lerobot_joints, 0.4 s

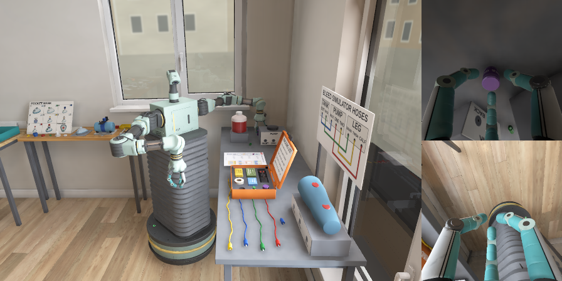R joints 83 58 -82 113 -130 113 17, 445 -304 83, 0 0 -100, -100 -1 0, 21, tips 0 -18 147, 16 9 147, -16 10 147. L joints 95 110 -102 70 -119 99 -34, 140 769 44, 0 0 -100, 81 58 0, 51, tips 0 34 147, 30 -17 147, -29 -17 146. Torso joints 289. Base. Camera 1549 -1056 828, -70 63 -35, 68 73 -3
{"right_j1.pos": 82.6, "right_j2.pos": 58.4, "right_j3.pos": -82.4, "right_j4.pos": 112.9, "right_j5.pos": -130.4, "right_j6.pos": 113.1, "right_j7.pos": 16.7, "right_grip.pos": 15, "right_thumb_x.pos": 0.0, "right_thumb_y.pos": -18.1, "right_thumb_z.pos": 146.8, "right_index_x.pos": 15.6, "right_index_y.pos": 9.3, "right_index_z.pos": 146.5, "right_middle_x.pos": -16.2, "right_middle_y.pos": 9.5, "right_middle_z.pos": 146.5, "left_j1.pos": 95.4, "left_j2.pos": 110.0, "left_j3.pos": -102.4, "left_j4.pos": 70.3, "left_j5.pos": -119.4, "left_j6.pos": 99.0, "left_j7.pos": -34.3, "left_grip.pos": 36, "left_thumb_x.pos": 0.0, "left_thumb_y.pos": 33.6, "left_thumb_z.pos": 146.7, "left_index_x.pos": 29.9, "left_index_y.pos": -16.8, "left_index_z.pos": 147.0, "left_middle_x.pos": -28.8, "left_middle_y.pos": -16.7, "left_middle_z.pos": 146.2, "t1.pos": 288.6, "forward.pos": 0.0, "left.pos": 0.0, "turn_left.pos": 0.0}

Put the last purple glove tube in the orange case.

{"right_j1.pos": 82.6, "right_j2.pos": 58.4, "right_j3.pos": -82.4, "right_j4.pos": 112.9, "right_j5.pos": -130.4, "right_j6.pos": 113.1, "right_j7.pos": 16.7, "right_grip.pos": 15, "right_thumb_x.pos": 0.0, "right_thumb_y.pos": -18.0, "right_thumb_z.pos": 146.8, "right_index_x.pos": 15.9, "right_index_y.pos": 9.1, "right_index_z.pos": 146.6, "right_middle_x.pos": -16.0, "right_middle_y.pos": 9.5, "right_middle_z.pos": 146.6, "left_j1.pos": 95.4, "left_j2.pos": 110.0, "left_j3.pos": -102.4, "left_j4.pos": 70.3, "left_j5.pos": -119.4, "left_j6.pos": 99.1, "left_j7.pos": -34.3, "left_grip.pos": 24, "left_thumb_x.pos": 0.0, "left_thumb_y.pos": 24.6, "left_thumb_z.pos": 146.7, "left_index_x.pos": 21.2, "left_index_y.pos": -11.7, "left_index_z.pos": 147.0, "left_middle_x.pos": -21.7, "left_middle_y.pos": -12.5, "left_middle_z.pos": 146.9, "t1.pos": 288.6, "forward.pos": -0.1, "left.pos": 0.1, "turn_left.pos": 0.0}
